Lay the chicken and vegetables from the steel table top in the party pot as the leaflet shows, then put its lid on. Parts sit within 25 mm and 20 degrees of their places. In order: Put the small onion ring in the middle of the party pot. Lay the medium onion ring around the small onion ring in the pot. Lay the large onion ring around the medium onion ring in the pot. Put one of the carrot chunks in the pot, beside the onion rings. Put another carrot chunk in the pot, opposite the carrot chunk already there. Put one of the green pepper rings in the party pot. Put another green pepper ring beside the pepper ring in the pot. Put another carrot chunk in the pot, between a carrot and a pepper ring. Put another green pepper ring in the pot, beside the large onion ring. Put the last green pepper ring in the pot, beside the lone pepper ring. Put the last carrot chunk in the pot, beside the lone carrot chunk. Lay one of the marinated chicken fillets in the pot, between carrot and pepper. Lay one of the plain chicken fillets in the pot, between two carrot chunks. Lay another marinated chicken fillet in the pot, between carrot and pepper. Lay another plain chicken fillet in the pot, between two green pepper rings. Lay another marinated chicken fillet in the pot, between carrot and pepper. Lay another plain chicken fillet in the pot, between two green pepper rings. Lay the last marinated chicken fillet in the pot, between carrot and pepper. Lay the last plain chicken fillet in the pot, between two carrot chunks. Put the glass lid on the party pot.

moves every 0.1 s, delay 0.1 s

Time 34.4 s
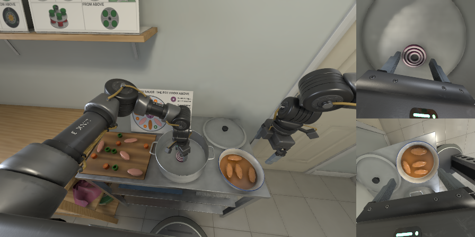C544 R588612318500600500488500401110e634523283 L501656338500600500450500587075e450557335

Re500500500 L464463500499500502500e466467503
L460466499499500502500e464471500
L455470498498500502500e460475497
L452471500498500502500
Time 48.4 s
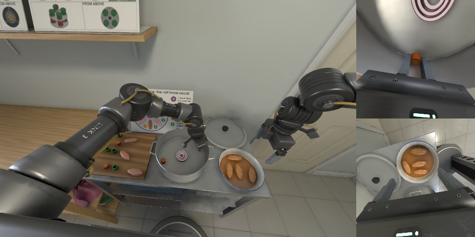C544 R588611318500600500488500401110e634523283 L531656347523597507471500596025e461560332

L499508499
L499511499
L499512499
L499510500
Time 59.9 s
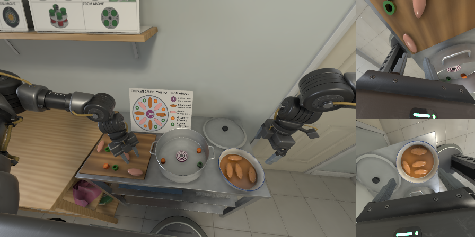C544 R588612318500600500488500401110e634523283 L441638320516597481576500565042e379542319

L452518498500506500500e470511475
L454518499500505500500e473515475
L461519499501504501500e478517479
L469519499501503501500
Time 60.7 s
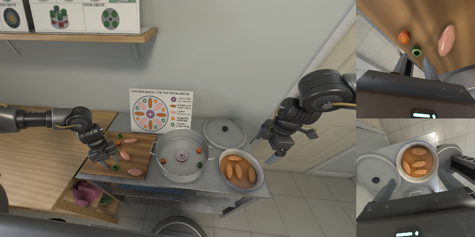C544 R588612318500600500488500401110e634524284 L413653319514597480583500556042e362552304

hold
hold
L501505501
L501511501
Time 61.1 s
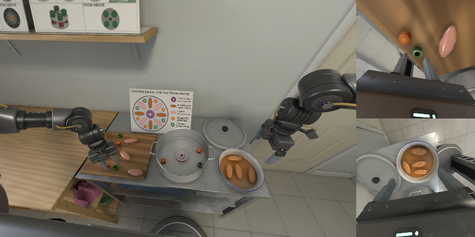C544 R588612318500600500488500401110e634524284 L413653320513597480583500556042e362552304

L501514501
L500514500
L500511499
L501506499500500500479
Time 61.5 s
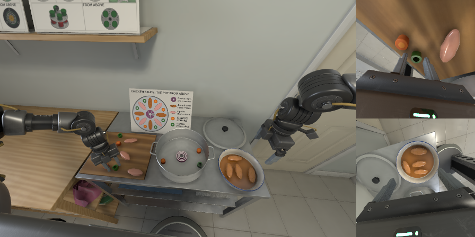C544 R588612318500600500488500401110e634524283 L413659320513597480583500556042e363555305

L501503500
hold
hold
hold
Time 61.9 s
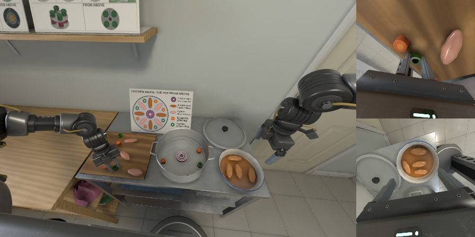C544 R588612318500600500488500401110e634524284 L413660320513597480583500556027e363557305

hold
L500498500500500500492
L502489499
L508478499
L520472498500501500500
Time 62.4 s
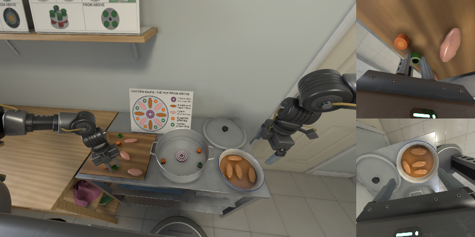C544 R588612318500600500488500401110e634524283 L414657319513597480583500556027e363556305

L532470497500503500500
L540474496500504501500e521484523
L546477496500504500500e531485527
L550480496499504500500
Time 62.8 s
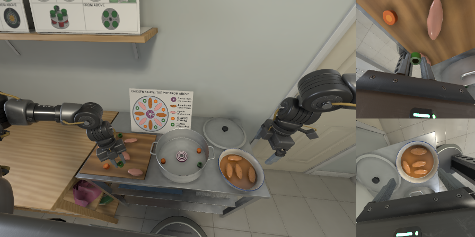C544 R588612318500600500488500401110e634524284 L428645318512597480585500553027e368550310

L552482496499504500500
L553484495500504500500
L552487493500504499500
L551488494500505499500e547492523
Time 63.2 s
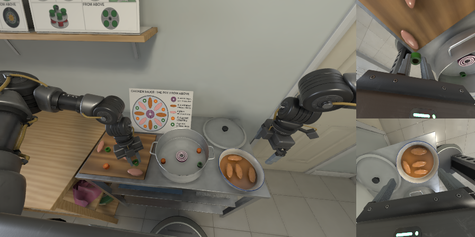C544 R588612318500600500488500401110e634523283 L450638316510597479588501548027e385545323

L552489495500505500500e552491522
L552492496500505500500e553494519
L554496496500504499500e554498515
L555501495500504499500
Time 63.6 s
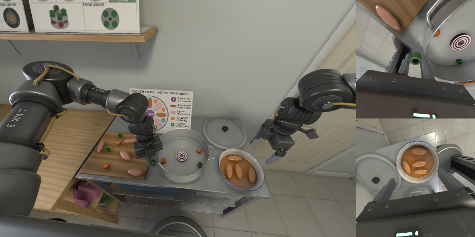C544 R588612318500600500488500401110e634524284 L472634314509597478591501541027e407542332

L553506495500505500500
L550512495500505500500
L548520495500504499500
L543527495500503499500
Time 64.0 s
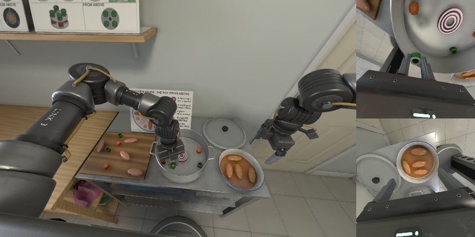C544 R588612318500600500488500401110e634523284 L495638312507597477594501535027e431545336

L538532495500503499500
L530531498501503500500e535520496
Re499500500 L521527500501503500500
L512521501
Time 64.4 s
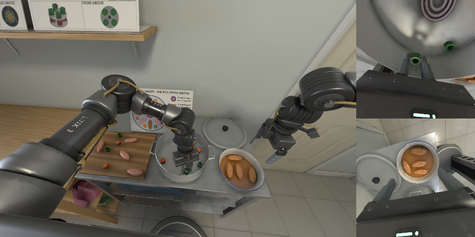C544 R588610318500600500488500401110e634522283 L510649310506597477595501530027e450553335

L504515502
L499510501
L499502501
hold
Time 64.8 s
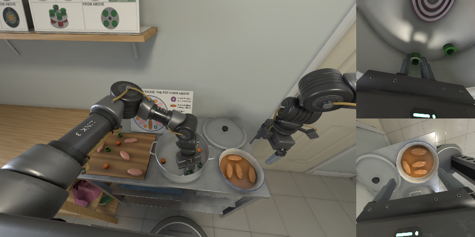C544 R588612318500600500488500401110e634523283 L512656311506597477596501529027e454559334

L500500499
hold
hold
L499505501
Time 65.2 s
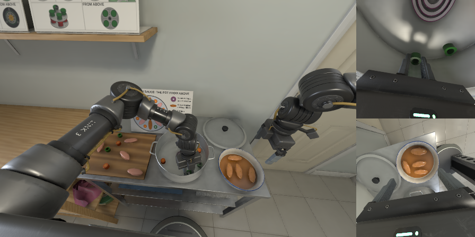C544 R588612318500600500488500401110e634523283 L512656311506597477596501529027e454559334

L500509501
L501512501
L501512501
L500509500
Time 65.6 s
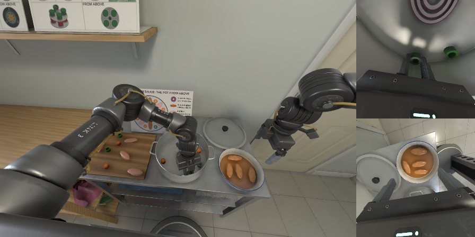C544 R588612318500600500488500401110e634523283 L512660311506597477596501529027e455561334

L500505499500500500514
L499502500500500500509
L499501500
hold
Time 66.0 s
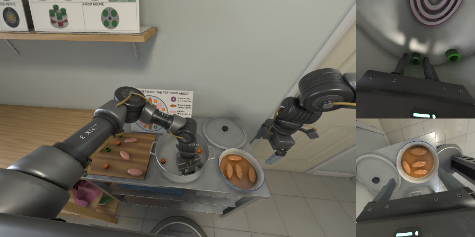C544 R588612318500600500488500401110e634523283 L512662311506597477596501529039e455564334

L500499500
L497489501
L493478502
L483468502500503500500
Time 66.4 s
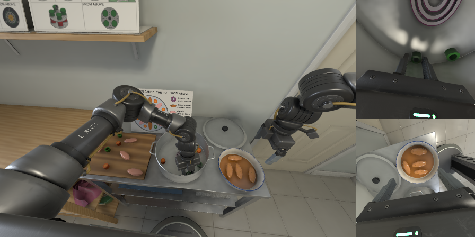C544 R588612318500600500488500401110e634523283 L511659311506597477596501529036e454562334

L473463502500506500506
L468461502500507500500
L463462502500508500500
L458468503500509500500
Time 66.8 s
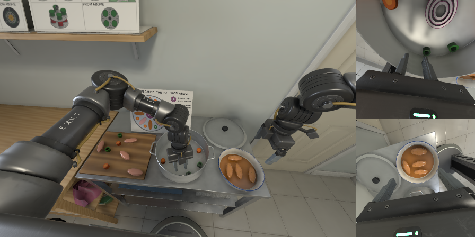C544 R588612318500600500488500401110e634523283 L500643312505597477598500522041e444550336

L452476503499510500500e457474498
L449484503499510500500
L448490503499510501500
L448496503500510501500
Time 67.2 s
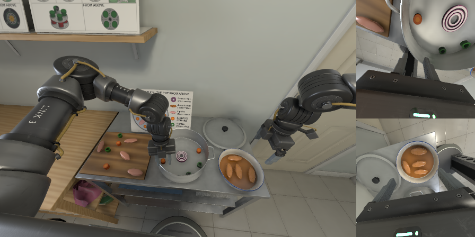C544 R588612318500600500488500401110e634523284 L479635314502597476600500507042e425540336

L447499504500511500500
L446503504500511500500
L446505504500511501500e460497487
L448508504500510501500e464498486
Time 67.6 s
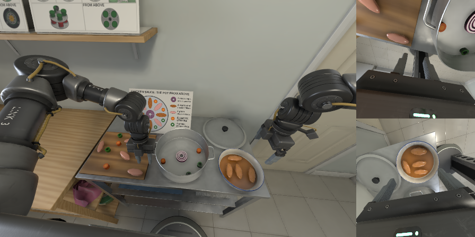C544 R588612318500600500488500401110e634523284 L456635315498597477600500491042e406538331

L450511505500510501500
L451513505500510500500
L451513505500510500500
L450513504500510500500
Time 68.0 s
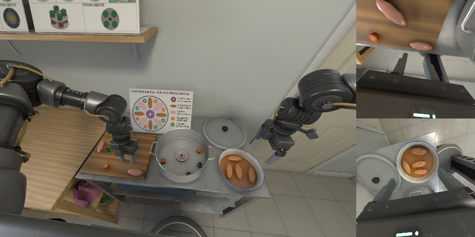C544 R588612318500600500488500401110e634523283 L435639318494597477597500476042e390539325

L450512503500510501500e471505481
L450512503500509501500e472503480
L454512504500508500500
L460513504500507500500e474514480
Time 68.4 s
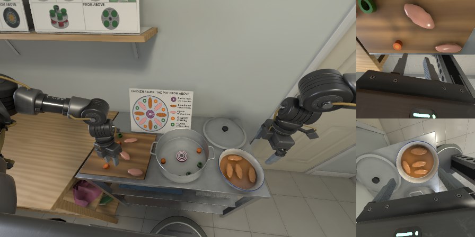C544 R588612318500600500488500401110e634523283 L413645319491597478593500463042e376541316

L467514503501505501500e480515484
L478515502e489513491
L489513502500501500500e496509497
L496508501
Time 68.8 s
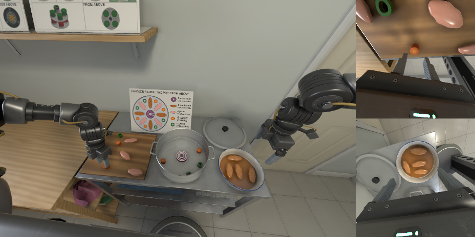C544 R588612318500600500488500401110e634523283 L401651321490597479591500457042e368547310

hold
hold
hold
L500505500
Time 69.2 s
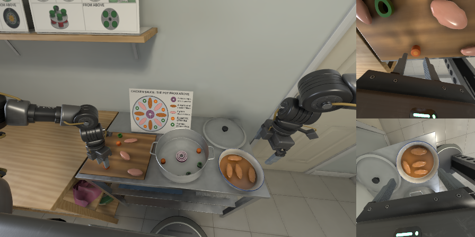C544 R588612318500600500488500401110e634523284 L400652321490597478590500457042e367549309

L500512501
L500515501
L500514501e499516501
L500510501
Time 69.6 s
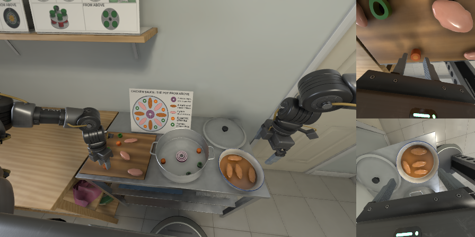C544 R588612318500600500488500401110e634523283 L400657321490597478590500457042e368551310

L500508500500500500479
L500504501
L500502500
hold
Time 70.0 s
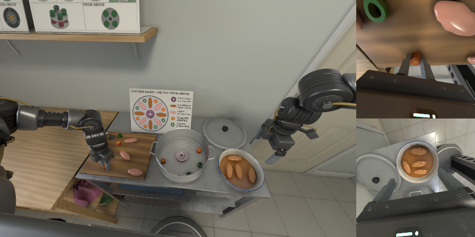C544 R588612318500600500488500401110e634523283 L400660321489597478590500457026e368555311

hold
L500501500501500500492
L500499500
L503491501500500500500
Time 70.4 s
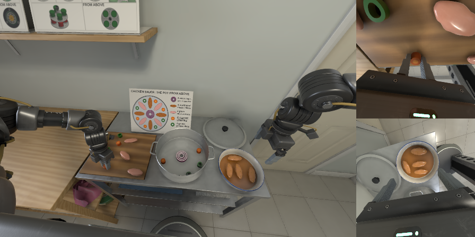C544 R588612318500600500488500401110e634523284 L400660321489597479590501457025e368555310

L509481501
L521473500
L533470497
L542470496
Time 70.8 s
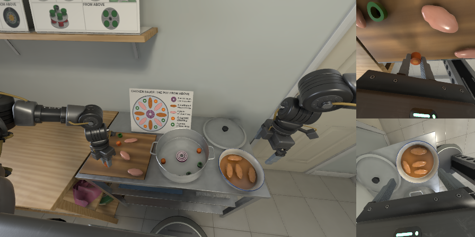C544 R588612318500600500488500401110e634523283 L407651321490597479590501457025e369551311

L546474496499501500500
L547475496499501500500e535478524
L548475497e541471524
L548476497e541475521
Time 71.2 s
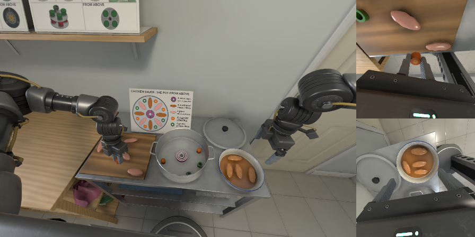C544 R588612318500600500488500401110e634523283 L426640320489597479590501456025e381544320

L550477497500501500500
L552482496
L553487494
L555492494
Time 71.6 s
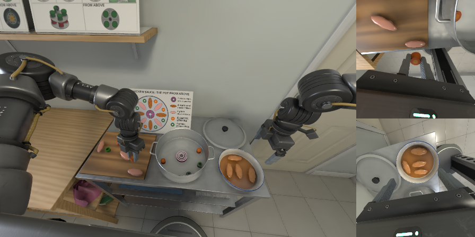C544 R588612318500600500488500401110e634523284 L448631318488597479590501455025e400536329

L556496494499501499500e552499513
L556500492e554501510
L554504491500501500500e553504508
L550512492e550512506
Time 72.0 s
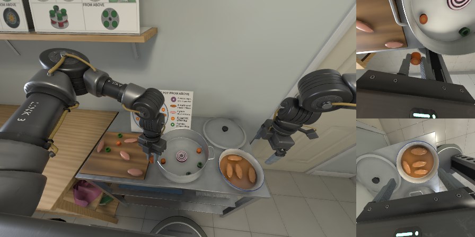C544 R588612318500600500488500401110e634523283 L471630315488597478589501454025e422535334

L544522494e545519504
L532533497
L521540499501501499500
L511540500
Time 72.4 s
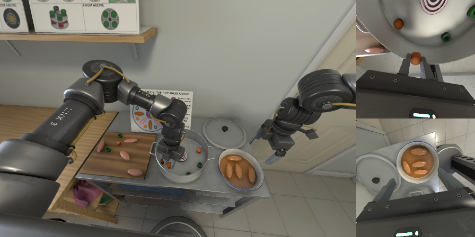C544 R588612318500600500488500401110e634523284 L488641313488597478589501454025e442543336

L504536501
L500527501
L498519501
L499510500
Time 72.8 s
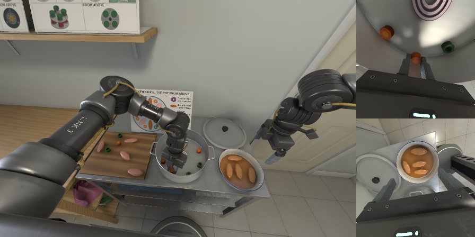C544 R588612318500600500488500401110e634523283 L491655313488597479588500453025e447555336

hold
L500500500
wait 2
L499504500
L499509499
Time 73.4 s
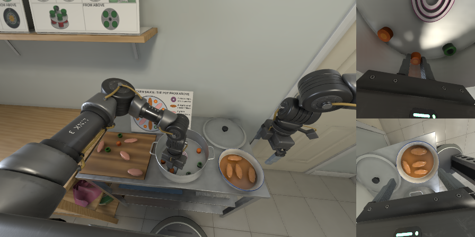C544 R588612318500600500488500401110e634523284 L490657313489597479588501453025e447557336

L500512499
L501511500
L501508500
L500505501500500500515
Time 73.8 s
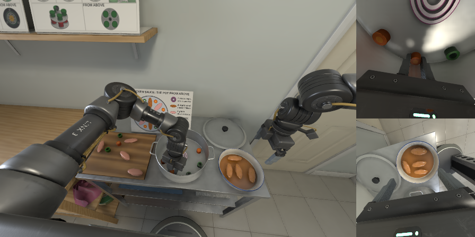C544 R588612318500600500488500401110e634523283 L491661313489597479588500453025e448560335

L500503500500500500509
hold
hold
L500498500
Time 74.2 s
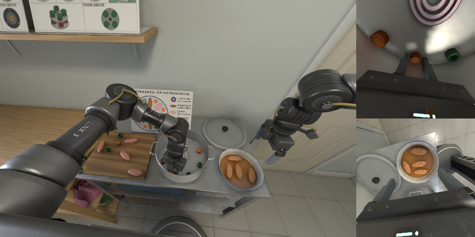C544 R588612318500600500488500401110e634523284 L491662313489597479588500453034e448562335

L500488501
L500476502
L497462503501498499500e490467503
L492453504503497499507e483461502
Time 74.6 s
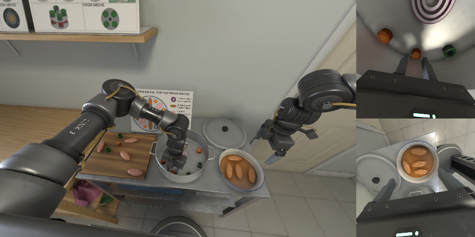C544 R588612318500600500488500401110e634523283 L491655313489597479589500454034e447558336

L484455506504496498500e472463501
L475462508504496498500
L465473510504496498500
L457485513504496498500
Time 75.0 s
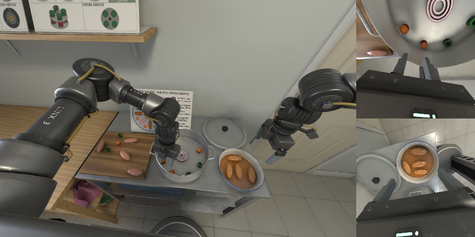C544 R588612318500600500488500401110e634523284 L482637317493599485591500459041e436542336

L453495516505495498500
L451500518505494498500
L450505517505494498500
L450507517506495499500e448501485
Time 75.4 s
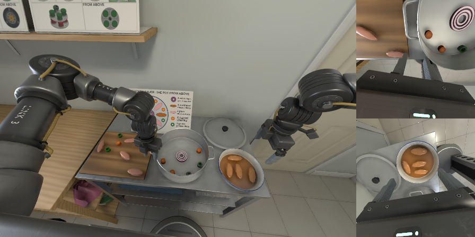C544 R588612318500600500488500401110e634523283 L462635324497600492594500466041e413538333

L450508516506495499500e449502481
L450507515506495498500e448505476
L448508516506494499500e447508473
L449508517507494499500e454508472
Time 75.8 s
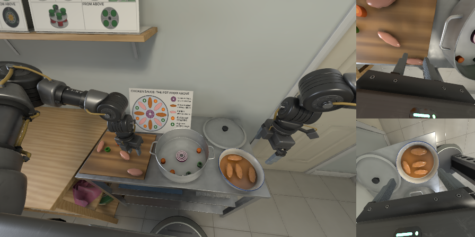C544 R588612318500600500488500401110e634523283 L440638331500600501596500474041e390540325

L451510517506495499500e458509471
L452510517506495499500e462510470
L452509518506495499500e465509469
L452508519506495499500
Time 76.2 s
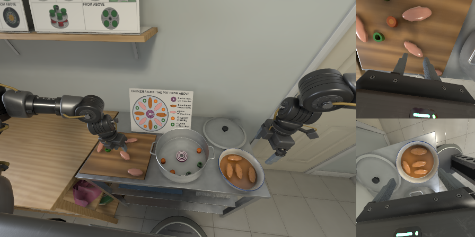C544 R588612318500600500488500401110e634523283 L419643338502600509598500482041e371544312

L451510519506495499500
L453512517505496500500
L458513514504496500500
L468512510504497500500e486513482
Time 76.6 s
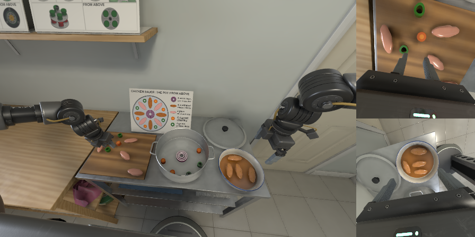C544 R588612318500600500488500401110e634523284 L399647346502599517599500488041e359548300

L479512505e491512488
L489511502
L496506501
hold
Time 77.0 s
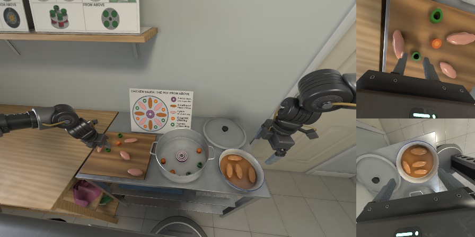C544 R588612318500600500488500401110e634523284 L391652348501598519600500490041e355553295

hold
hold
hold
L502505500
L503511500
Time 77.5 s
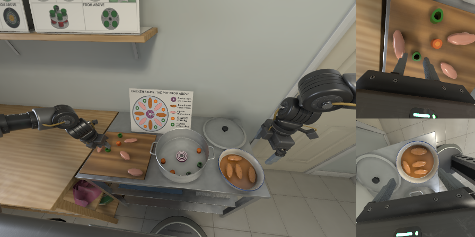C544 R588612318500600500488500401110e634523284 L391653348501598520600501490041e355553295

L504515500
L504515500
L502512499
L501508499500500500480
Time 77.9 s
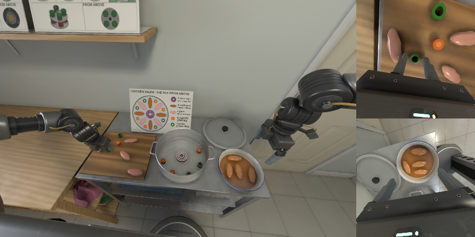C544 R588612318500600500488500401110e634523283 L392659348501598519600501490041e356556297

L500504499
hold
hold
L500500500
